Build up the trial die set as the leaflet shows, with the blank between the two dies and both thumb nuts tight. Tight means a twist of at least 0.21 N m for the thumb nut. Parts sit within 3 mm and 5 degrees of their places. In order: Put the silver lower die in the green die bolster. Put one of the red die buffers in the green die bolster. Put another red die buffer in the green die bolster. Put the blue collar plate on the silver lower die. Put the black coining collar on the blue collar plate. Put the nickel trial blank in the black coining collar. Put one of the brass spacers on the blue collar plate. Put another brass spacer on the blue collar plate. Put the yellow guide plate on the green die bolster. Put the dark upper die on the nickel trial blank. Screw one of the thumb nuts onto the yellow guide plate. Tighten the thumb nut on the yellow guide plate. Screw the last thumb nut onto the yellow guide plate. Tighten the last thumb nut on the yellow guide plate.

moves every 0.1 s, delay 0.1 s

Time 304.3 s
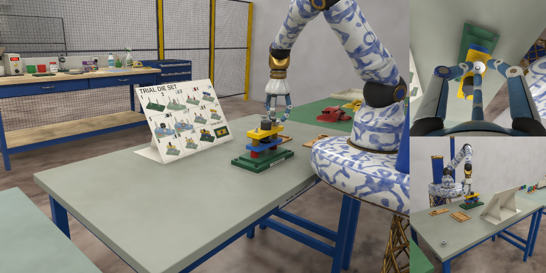C518 R570570540501600500560500420030t500482647i526518651m484509647e583468470

R500499500499445501500i490491496
R500499500500442500500i491493496
R499500500500442500500
R500500500500442501500
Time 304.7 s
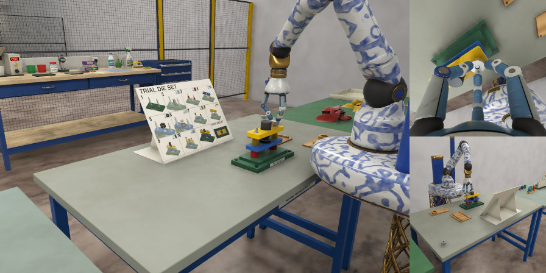C518 R570570539501600500600499491022t500482647i517510647m484510647e593461477

R500499501499442501500
R500499500499443500500
R500500500500443500500
R500500500500442501500
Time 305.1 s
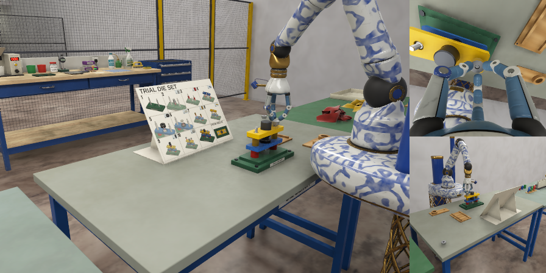C518 R570570539500600500577500564021t500482647i516510647m484510647e599458482

R500500500499442500500
R500500500499443500500e507498507
R500500500499443500500
R500500500500442500500
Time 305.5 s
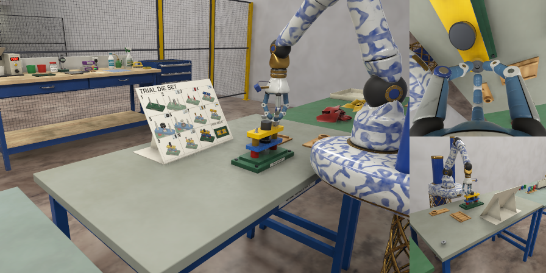C518 R570570539500600500489500599021t500482647i516510647m484510647e605456487

R500499501500443500500
R500500500499443500500
R500500500499443500500
R500500500499442500500
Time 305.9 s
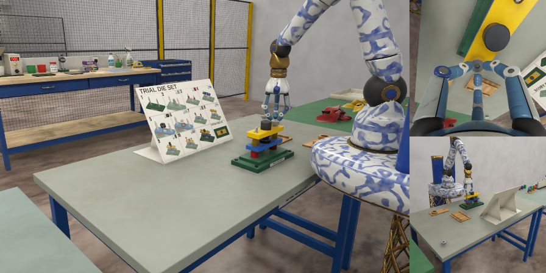C518 R570570539500600500422500563021t500482647i516510647m484510647e607455489

R500500500500442500500
R500500500500443500500
R500500500499442500500
R500500500499442500500e501500502
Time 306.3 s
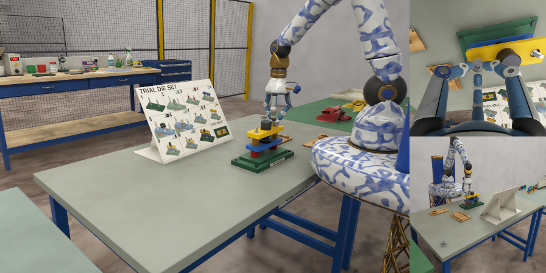C518 R570570539500600500402500480021t500482647i516510647m484510647e610455491

R500500500500442500500
R500500500500443500500
R500499500500442500500
R500499500500442500500
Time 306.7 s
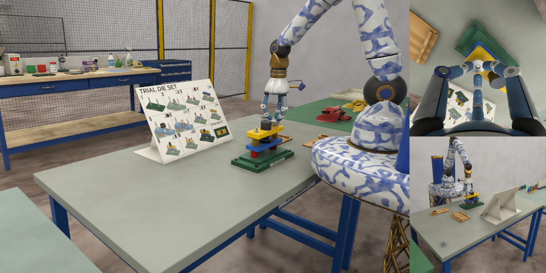C518 R570570539500600500454500411021t500482647i516510647m484510647e611455493

R500500500500442500500
R500501500500446500500
R500504500500467500500
R500506500500493500500
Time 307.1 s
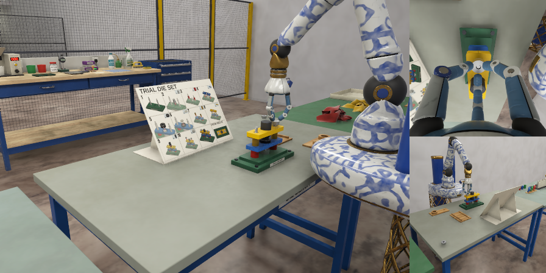C518 R570570539500600500537500407021t500482647i516510647m484510647e613455495

R500505500500523500500
R500504500500547500500
R500503500500557500500m499499501
R500503500500559500500e492501495
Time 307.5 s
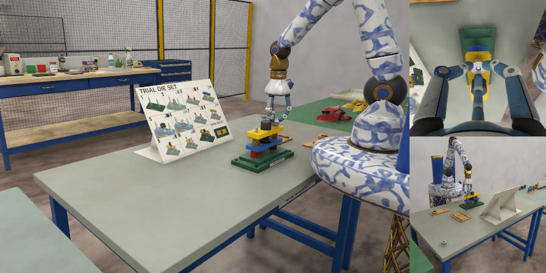C518 R570571539500600500513500401021t500482647i517508646m485510646e612455495

R500503500500560500500
R499503500500560500500i498502500
R500503500501559500500m497499501
R500503500501559499500i498503500
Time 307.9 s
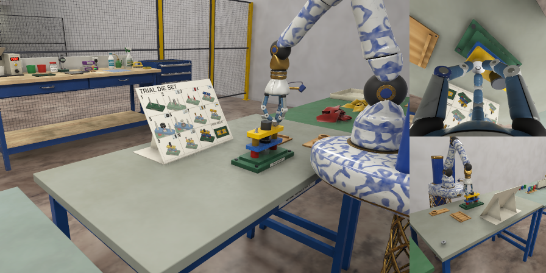C518 R570571539499600500424499435020t500482647i517508646m486509646e609455492

R500503500500560499500m497499502
R500503500500559500500i498503501m497499502
R500503500500559500500t500500499m496500502e491503493
R500503500500559500500
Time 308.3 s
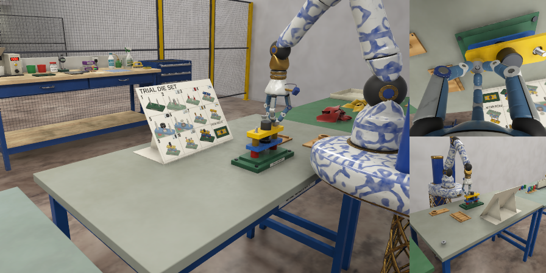C518 R570571540500600500400500507020t500481647i516510646m486509646e608455491

R500503500500559500500m495500502
R501503500500559500500
R501503499500560500500i500499500m495501503
R500503499500560500500m494501502e486504491
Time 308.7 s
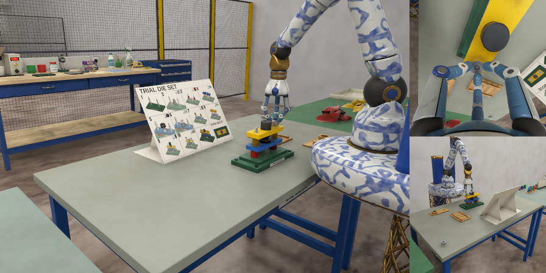C518 R570571540500600500442499582020t500481646i515511647m485508646e605456488

R500503499500559500500i501498499
R500504499500559500500m494501502
R501504499500559500500m495501503
R500503499500559500500t500500501e483508487
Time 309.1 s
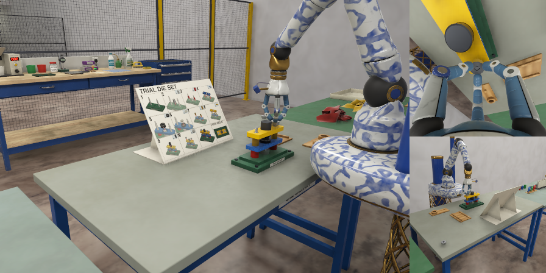C518 R570571540500600501527499596020t500482646i515509646m484509646e600458484

R500503499500560500500
R500504499500560500500m494500503
R500504500501559500500t500499501
R499504500501559500500m493500503
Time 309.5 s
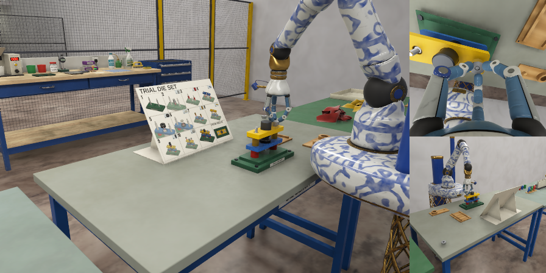C518 R570571540500600500592500539020t500482646i516509646m485510646e593461478

R499504499501559500500e474518483
R499504500500559500500e473521482
R500504500501559500500t500498501e475522484
R501503500501555499500m502500498
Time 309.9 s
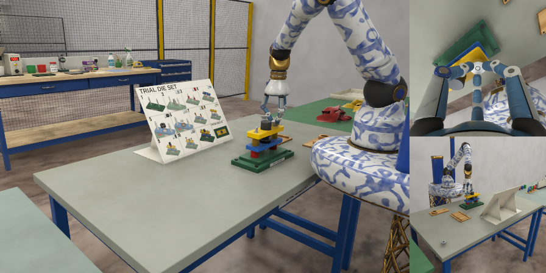C518 R569571539500600500589500454022t500484646i516509646m480510649e583468471

R500503500500535499500m505500498
Rt500496502i500500501
R501503500500503500500m503500499
hold
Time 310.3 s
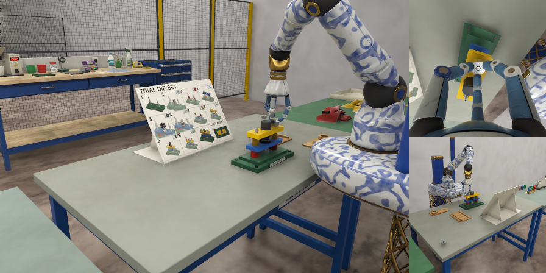C518 R569571539500600500554500416021t500483646i516509646m482510647e577473467

Rt500495502
Rm502499499
R500499500t500495502
R500496501499497500500t500495502
R500496501499476500500
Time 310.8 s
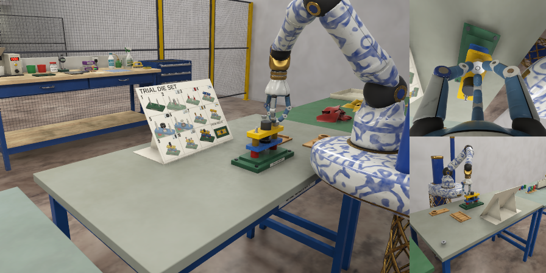C518 R569571539500600501554501416022t500481647i516509647m484509647e577473466

R500498500499454500500t500502499m500501500
R501499500500444500500
R500499500500442501500m499500500
R500499500499442500500t500502499
